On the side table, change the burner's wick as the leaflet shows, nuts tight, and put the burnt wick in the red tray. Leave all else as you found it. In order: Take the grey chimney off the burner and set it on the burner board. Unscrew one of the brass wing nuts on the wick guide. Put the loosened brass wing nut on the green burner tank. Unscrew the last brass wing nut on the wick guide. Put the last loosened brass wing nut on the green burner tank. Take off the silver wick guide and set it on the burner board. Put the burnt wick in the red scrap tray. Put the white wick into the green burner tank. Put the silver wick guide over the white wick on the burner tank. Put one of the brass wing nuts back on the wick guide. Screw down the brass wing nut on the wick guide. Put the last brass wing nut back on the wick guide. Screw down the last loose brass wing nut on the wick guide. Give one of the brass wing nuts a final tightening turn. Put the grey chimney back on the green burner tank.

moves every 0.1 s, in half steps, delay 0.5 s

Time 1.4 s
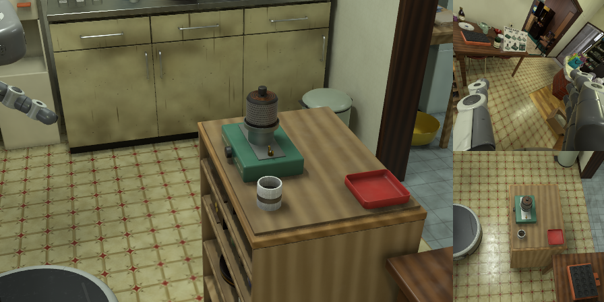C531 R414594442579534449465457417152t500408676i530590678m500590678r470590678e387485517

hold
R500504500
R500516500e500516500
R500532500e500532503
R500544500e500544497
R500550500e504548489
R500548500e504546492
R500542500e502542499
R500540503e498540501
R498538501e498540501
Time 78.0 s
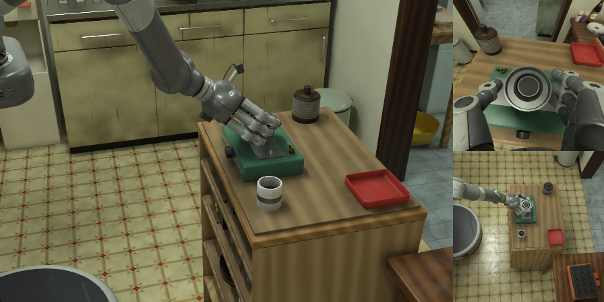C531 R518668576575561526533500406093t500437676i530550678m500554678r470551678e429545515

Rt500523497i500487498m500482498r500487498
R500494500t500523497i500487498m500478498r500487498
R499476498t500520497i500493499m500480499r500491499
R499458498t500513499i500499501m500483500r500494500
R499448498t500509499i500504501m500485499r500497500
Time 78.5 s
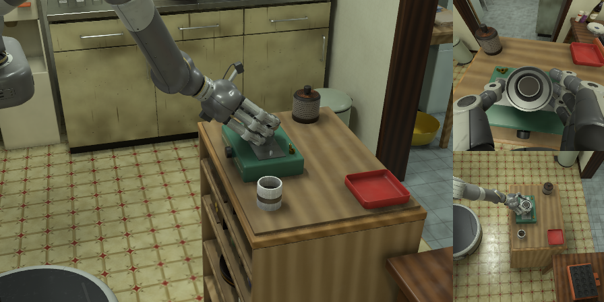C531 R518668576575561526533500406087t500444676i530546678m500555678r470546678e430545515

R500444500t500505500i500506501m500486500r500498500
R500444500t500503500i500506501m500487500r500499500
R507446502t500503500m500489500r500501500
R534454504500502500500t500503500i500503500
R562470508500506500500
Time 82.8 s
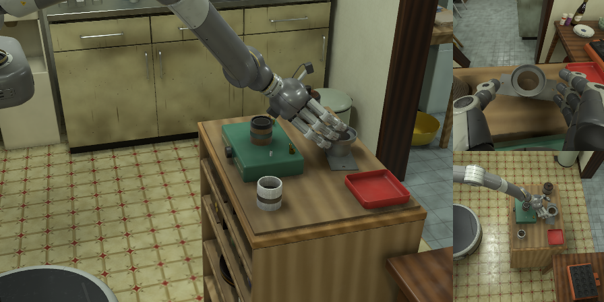C531 R561671582579560510513500401115t500430676i530568678m500568678r470567678e446558547

R407476488500500500500t500503500i500497500m500496500r500496500
R407480488t500496500i500498500m500499500r500498500
R411484490t500506500i500493500m500493500r500492500
R417488491500500500500t500503500i500499500m500498500r500499500
R430494491t500509499i500496500m500496499r500496499
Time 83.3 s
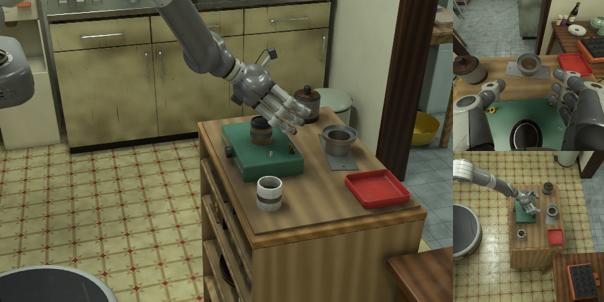C531 R537661579579560510513500401092t500442676i530555678m500557678r470556678e435541538

R444502493t500501500i500503500m500501500r500503500
R468510497t500499500
R487514500m500502500
R497510500
hold
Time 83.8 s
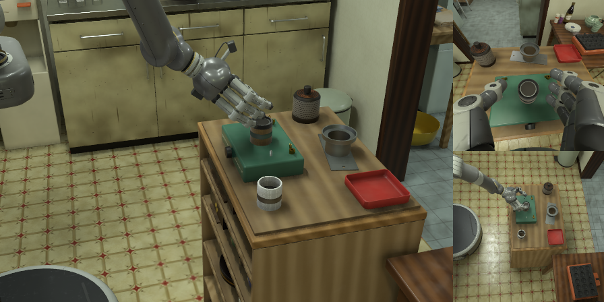C531 R511656576580559510513500401083t500445676i530550678m500552678r470551678e424528533

hold
R500500500
hold
hold
R514516502
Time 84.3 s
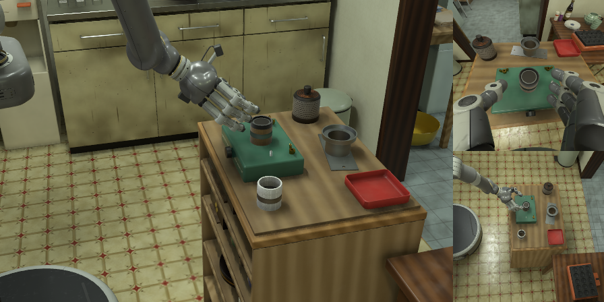C531 R507658576580560510513500401085t500445676i530553678m500553678r470553678e424528532

R527530502
R534540504499498498500
R534538504
R528532503502500499500
R524526504t500504500i500496500m500496500r500496500
R520520502t500511500i500488500m500488500r500488500
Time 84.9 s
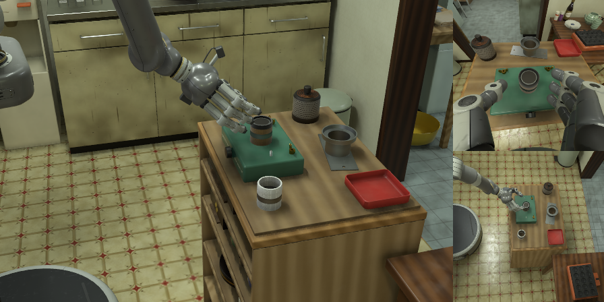C531 R508660576580560510513500401085t500445676i530553678m500553678r470553678e425530532

R514514502t500511500i500488500m500488500
R506508501t500512500i500488500m500488500r500488500
Rt500512500i500490500m500489500r500489500
Rt500504499i500498500m500498500r500498499
Rt500511497i500494499m500494499r500494499
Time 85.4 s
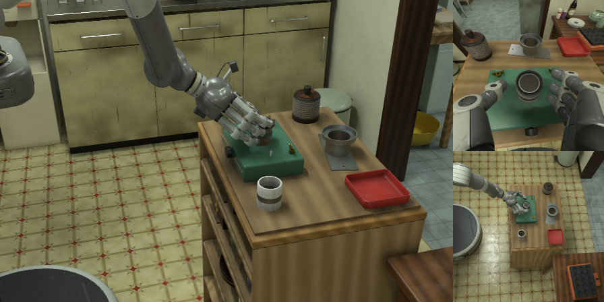C531 R517669577580559511513500401082t500446676i530551678m500551678r470551678e433540531

Rt500518495i500491498m500490498r500492498
Rt500523493i500488497m500486497r500488497
Rm500485496
Rt500521494i500493499m500481496r500487497
R500496497t500517496i500498501m500482497r500488498
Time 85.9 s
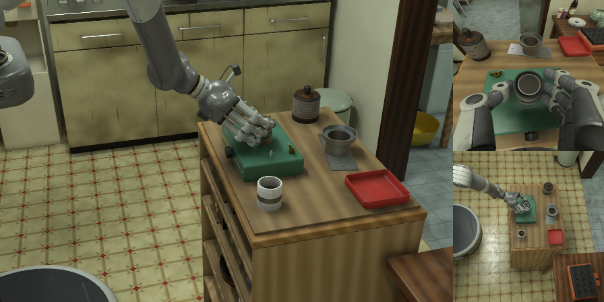C531 R518671577580559511513500401055t500461676i530537678m500538678r470537678e435543531

R499478498t500516496i500500501m500483497r500489498
R499456498t500514497i500502501m500484497r500490499
R499444498t500513498m500488498r500492499
R500442500t500511498i500503501m500489498r500493499e465454504
R508444497t500510499i500503501e466456506
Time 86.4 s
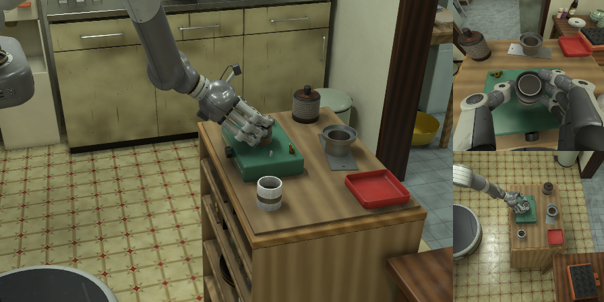C531 R518671577580559511513500401051t500464675i530526676m500539678r470534677e435543532

R518448491500502500500t500508499i500504501m500490498r500494499e472464509
R547466476500504500500t500507498m500491498e488486504
R578486460500506500500t500506499r500496499e509510498
R593502450500508500500t500505499e524528494
R595510449500508500500t500506499m500490498e529536495
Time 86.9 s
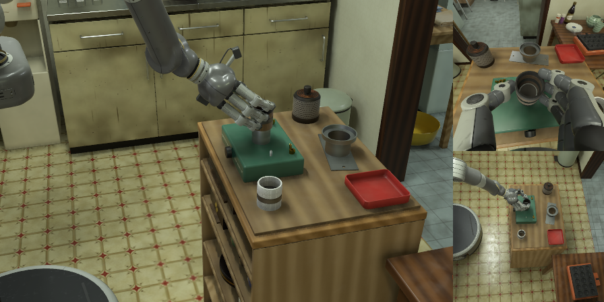C531 R519656576580559511513500401052t500464675i530527677m500539679r470534678e427531533

R592514449500508500500t500507499e532542498
R592516449500508500500e534548501
R592522449500510500500t500508498i500499500e538552506
R590524450499510498500
R592526452499508498500
